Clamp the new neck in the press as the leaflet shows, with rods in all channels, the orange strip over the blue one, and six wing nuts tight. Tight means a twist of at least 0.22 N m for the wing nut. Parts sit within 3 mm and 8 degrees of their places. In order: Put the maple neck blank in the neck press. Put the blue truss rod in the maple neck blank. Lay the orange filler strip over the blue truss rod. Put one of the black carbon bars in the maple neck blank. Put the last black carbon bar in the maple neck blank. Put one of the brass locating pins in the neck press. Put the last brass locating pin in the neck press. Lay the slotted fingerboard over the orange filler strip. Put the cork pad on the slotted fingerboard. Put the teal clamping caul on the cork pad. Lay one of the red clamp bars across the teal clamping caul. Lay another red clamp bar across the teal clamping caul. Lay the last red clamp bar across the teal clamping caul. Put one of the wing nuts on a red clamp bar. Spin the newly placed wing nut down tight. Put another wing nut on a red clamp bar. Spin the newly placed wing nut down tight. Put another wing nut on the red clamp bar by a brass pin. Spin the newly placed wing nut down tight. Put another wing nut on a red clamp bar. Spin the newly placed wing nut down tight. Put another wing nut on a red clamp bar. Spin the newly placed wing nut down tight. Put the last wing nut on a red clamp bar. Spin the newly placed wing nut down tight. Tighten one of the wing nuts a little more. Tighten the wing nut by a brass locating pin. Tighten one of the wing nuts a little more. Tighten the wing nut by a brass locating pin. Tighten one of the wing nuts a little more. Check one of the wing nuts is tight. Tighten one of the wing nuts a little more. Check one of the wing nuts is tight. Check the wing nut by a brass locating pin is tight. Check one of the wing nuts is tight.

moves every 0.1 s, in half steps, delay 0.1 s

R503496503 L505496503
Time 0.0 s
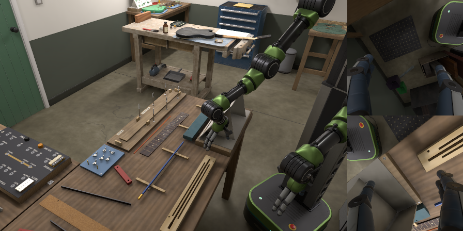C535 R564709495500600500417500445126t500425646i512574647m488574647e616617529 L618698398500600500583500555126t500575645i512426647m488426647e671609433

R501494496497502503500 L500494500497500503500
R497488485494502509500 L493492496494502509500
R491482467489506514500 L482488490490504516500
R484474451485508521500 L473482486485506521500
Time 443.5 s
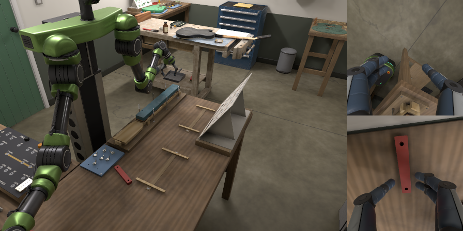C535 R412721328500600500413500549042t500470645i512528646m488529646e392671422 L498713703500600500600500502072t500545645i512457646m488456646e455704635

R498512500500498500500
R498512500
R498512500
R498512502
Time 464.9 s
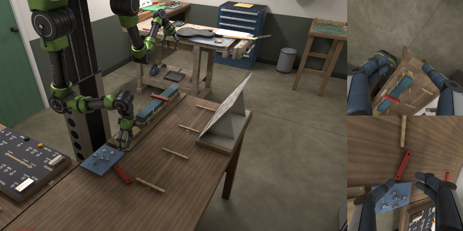C535 R450695465488589455476454415042t500470645i512529646m488529646e374657506 L498658703500600500600500502072t500545645i512457646m488456646e455649635

R434512374487492503500
R434512374487492503500
R430512375489492502500
R428512375489492502500
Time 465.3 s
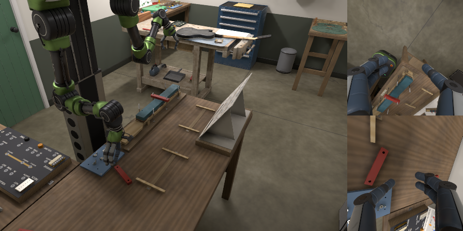C535 R439697444489585449481448417042t500470645i512529646m488529646e376657510 L498658703500600500600500502072t500545645i512457646m488456646e455649635

R428510375489492502500
R432512376491492504500
R432512374491492504500
R435516370491492502500
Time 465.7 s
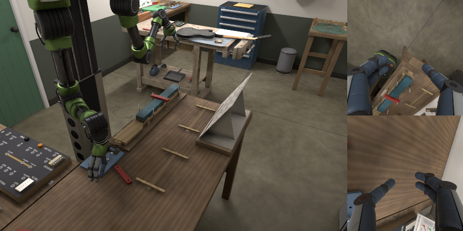C535 R428699424491583445485444418042t500470645i512529646m488529646e381657510 L498658703500600500600500502072t500545645i512457646m488456646e455649635

R433520372489492502500
R432526376491492502500
R423538388501496504500
R414550402513498505500
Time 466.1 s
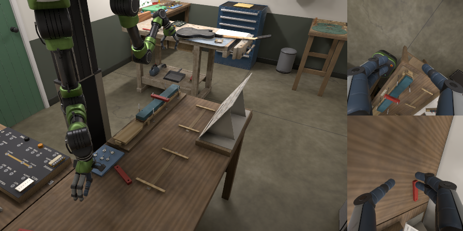C535 R417702403493580441489441420042t500470645i512529646m488529646e388658503 L498658703500600500600500502072t500545645i512457646m488456646e455649635

R401556414523502505500
R393556422528504502500
R384552433531504499500
R378546441531504497500
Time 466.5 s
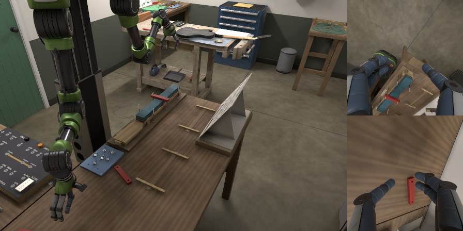C535 R401712389491587452490451413042t500470645i512529646m488529646e391657487 L498658703500600500600500502072t500545645i512457646m488456646e455649635

R377536454530506495500
R381524465527506492500
R399516477523506491500
R419508486516504493500
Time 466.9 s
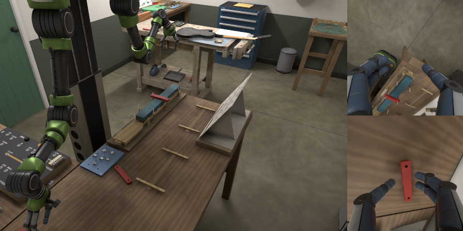C535 R381718381493594468486467407042t500470645i512529646m488529646e387653470 L498658703500600500600500502072t500545645i512457646m488456646e455649635

R450504493509502496500
hold
hold
hold
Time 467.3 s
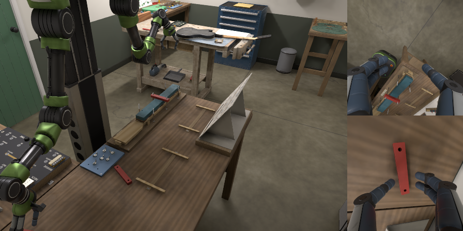C535 R373719380496596473484473405042t500470645i512529646m488529646e384650463 L498658703500600500600500502072t500545645i512457646m488456646e455649635

hold
hold
hold
R500502502
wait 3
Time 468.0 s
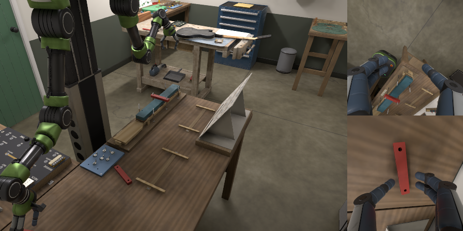C535 R373719380495596473484472405042t500470645i512529646m488529646e384650463 L498658703500600500600500502072t500545645i512457646m488456646e455649635

R500500500502500500500
R498504500504500499500
R498508498509500498500
R498512498511500498500
R499512496513498497500
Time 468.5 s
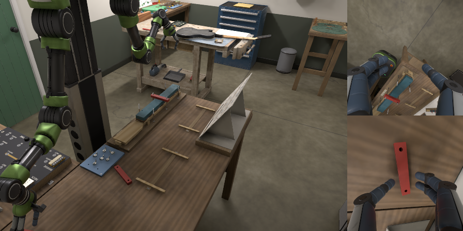C535 R373720380496597475484475405042t500470645i512529646m488529646e383649462 L498658703500600500600500502072t500545645i512457646m488456646e455649635

R499514496513498497500
R497514495515498497500
R498514498515500497500
R498512498515500497500
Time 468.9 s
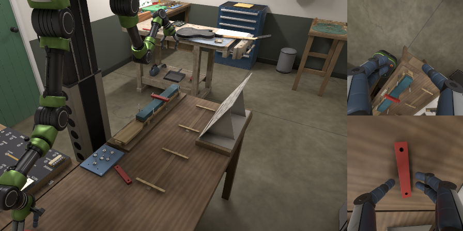C535 R373722379497598483484482403042t500470645i512529646m488529646e383646456 L498658703500600500600500502072t500545645i512457646m488456646e455649635

R498514500515500497500
R498512500513500499500
R498508502511500498500
R500504502
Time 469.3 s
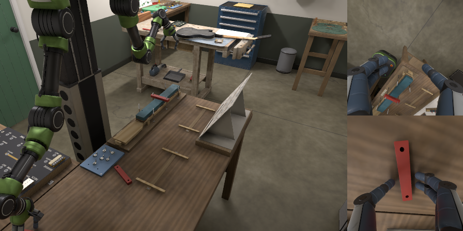C535 R373725379499600491484491402042t500470645i512529646m488529646e382642448 L498658703500600500600500502072t500545645i512457646m488456646e455649635

hold
R500502502
hold
hold
